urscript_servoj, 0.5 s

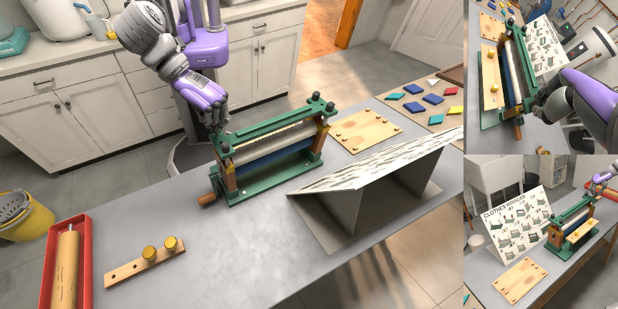R joints -8 99 58 32 -78 -62, 615 186 261, 6 0 -100, 37 93 2, 12, tips 14 31 122, 23 57 122, 5 59 123, -8 29 65, -17 31 57. Torso joints 654. Base. Camera 991 240 586, -65 -4 -76, 2 100 -7
servoj([-0.1432, 1.7317, 0.058, 0.5587, -1.3530, -1.0860])
rq_move(223)
set_thumb([0.014, 0.031, 0.122])
set_index([0.023, 0.057, 0.122])
set_middle([0.005, 0.059, 0.123])
set_ring([-0.008, 0.029, 0.065])
set_little([-0.017, 0.031, 0.057])
set_torso([0.654])
set_base([0.000, 0.000, 0.0000])

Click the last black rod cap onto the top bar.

servoj([-0.1478, 1.7253, 0.052, 0.5580, -1.3232, -1.0996])
rq_move(255)
set_thumb([0.014, 0.042, 0.119])
set_index([0.022, 0.054, 0.121])
set_middle([0.005, 0.052, 0.120])
set_ring([-0.008, 0.029, 0.064])
set_little([-0.016, 0.031, 0.058])
